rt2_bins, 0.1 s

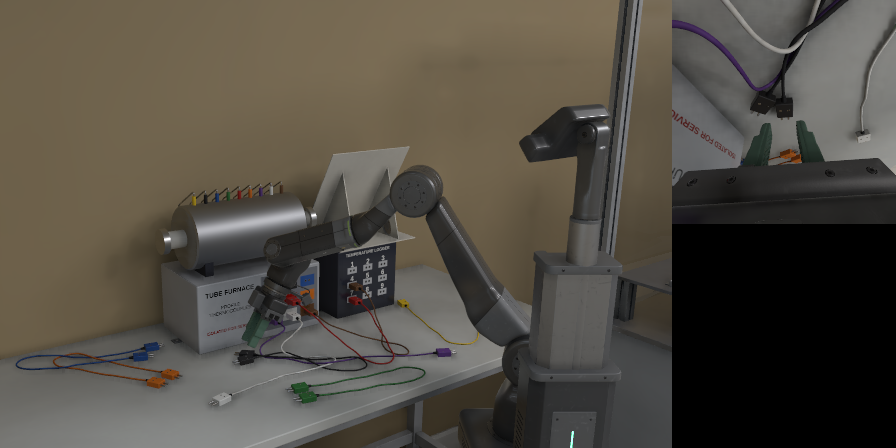R 258 626 59, -22 45 -87, -90 -44 0, 30. Base. Camera -1393 466 781, 97 -3 -25, -2 -100 1

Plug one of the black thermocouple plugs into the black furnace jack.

0 125 133 122 130 128 125 185 128 128 128
